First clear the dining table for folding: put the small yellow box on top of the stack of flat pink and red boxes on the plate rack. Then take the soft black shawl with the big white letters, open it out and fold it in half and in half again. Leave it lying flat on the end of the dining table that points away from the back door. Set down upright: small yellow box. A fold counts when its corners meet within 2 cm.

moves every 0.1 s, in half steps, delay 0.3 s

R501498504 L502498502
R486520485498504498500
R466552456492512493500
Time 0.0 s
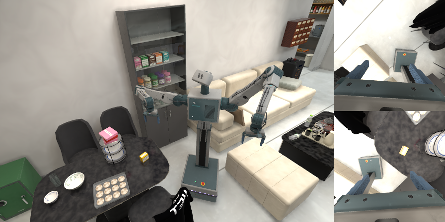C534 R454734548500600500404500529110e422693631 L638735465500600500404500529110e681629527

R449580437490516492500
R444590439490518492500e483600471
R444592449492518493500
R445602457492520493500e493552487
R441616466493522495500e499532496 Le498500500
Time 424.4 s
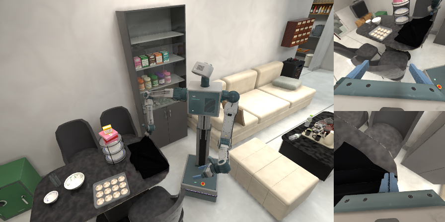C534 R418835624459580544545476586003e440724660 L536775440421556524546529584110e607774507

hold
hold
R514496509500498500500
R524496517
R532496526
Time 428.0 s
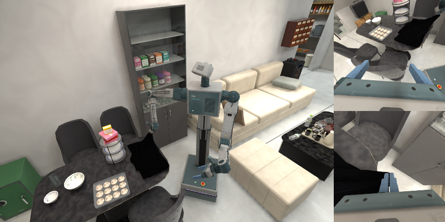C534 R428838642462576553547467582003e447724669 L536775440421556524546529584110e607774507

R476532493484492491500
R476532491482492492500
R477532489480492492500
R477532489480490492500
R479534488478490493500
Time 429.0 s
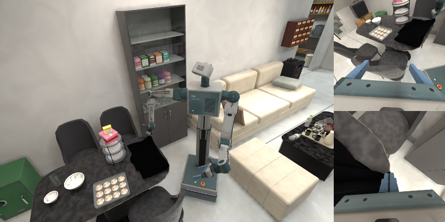C534 R419851638466589531535482592003e447725668 L536775440421556524546529584110e607774507

hold
hold
R503498505500500500510
R504498509500500500519
R505498511
R505498511498500500530
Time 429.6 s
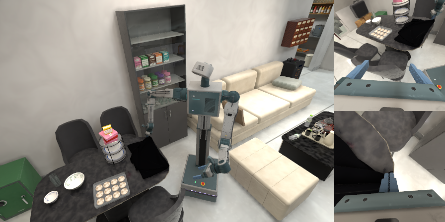C534 R417854637468592522533489594003e447725668 L536775440421556524546529584110e607774507

R506498511
R506496511500500502511
R508480507511504504500
R508462498520510508500
R508448482523512509500
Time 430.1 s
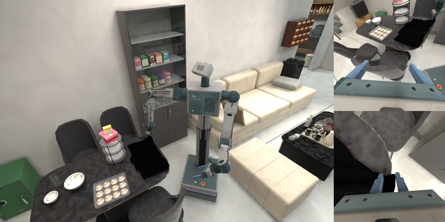C534 R418854639468592522533489594036e447724669 L536775440421556524546529584110e607774507

R513446466518514508500
R514448454511512506500
R519452449505510505500
R521454446499506504500
R524458450497506503500
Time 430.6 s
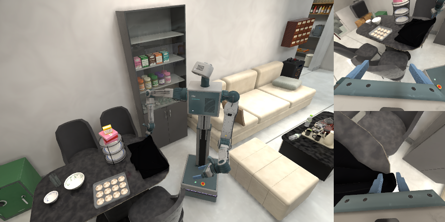C534 R419846636465587535540480589036e444722666 L536775440421556524546529584110e607774507

R517470466
hold
hold
hold
hold
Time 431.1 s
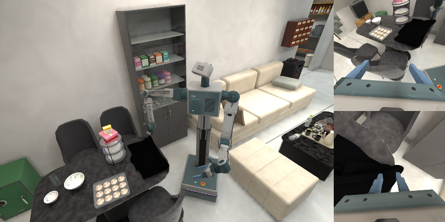C534 R423837626465586537545481587036e438718660 L536775440421556524546529584110e607774507

R533500474487502505500
R562502447475506508500
R584500424465508510500
R583494420463510510500
R576490418463512510500
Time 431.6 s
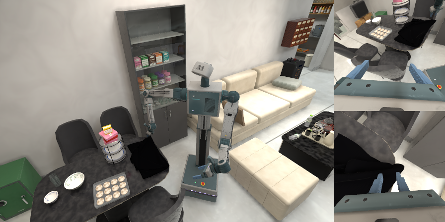C534 R426838623464587534546484588036e438718660 L536775440421556524546529584110e607774507

R568490417463514510500
R560492419463514510500
R555492422463516510500
R551494423463516508500
R549498426462518506500
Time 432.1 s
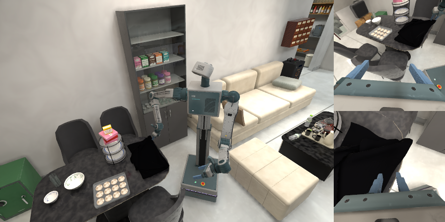C534 R442837606460591513554511584036e452732670 L536775440421556524546529584110e607774507

R549506424462518504500
R548512422464518504500
R549518417464518502500
R552524411464518502500
R556528408465518499500
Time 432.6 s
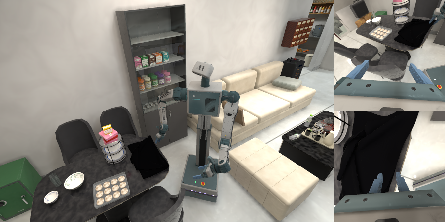C534 R453837589456590494563536569036e472749675 L536775440421556524546529584110e607774507

R561530407467518497500
R563528406471514496500
R560526411472512496500
R544516437
R524506468489504498500
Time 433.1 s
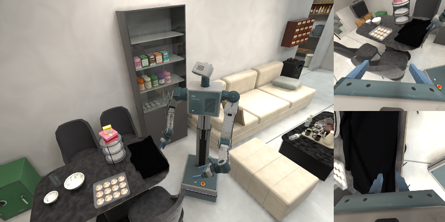C534 R465843569454586477571551548036e500769669 L536775440421556524546529584110e607774507

hold
hold
hold
hold
hold
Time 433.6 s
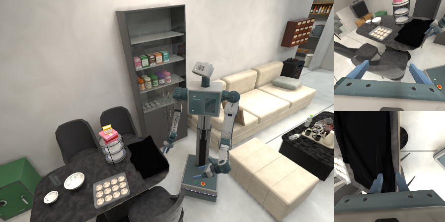C534 R472846559454584471574554540036e516778660 L536775440421556524546529584110e607774507

R517496476
R534496450
R548496428
R551496423
R551496423
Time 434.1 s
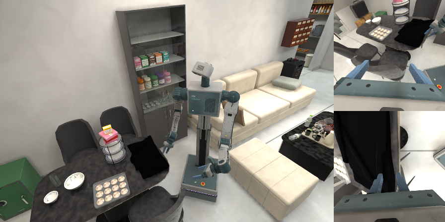C534 R473846557454584470574554540036e517778660 L536775440421556524546529584110e607774507

R548496428
R534496451
hold
hold
R500498502
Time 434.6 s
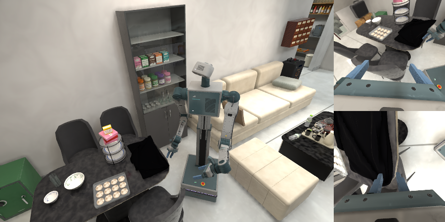C534 R484846540454584471574554540036e535786643 L536775440421556524546529584110e607774507

hold
hold
hold
R500498500
R498498500
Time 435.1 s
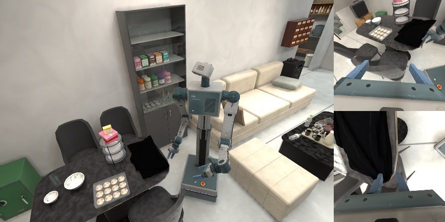C534 R485846539454584470574554540036e538787640 L536775440421556524546529584110e607774508

hold
hold
hold
R479496509507500492510
R456494516511502485520
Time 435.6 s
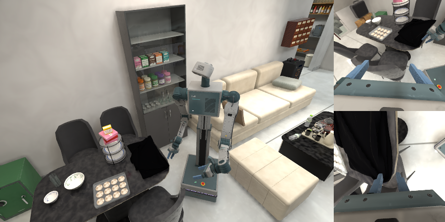C534 R484846539454584470574554540036e538787640 L536775440421556524546529584110e607774508

R437490522514502481500
R431490523516502480528
R433494523516502480500
R437496520516502478500
R443504519515502476500
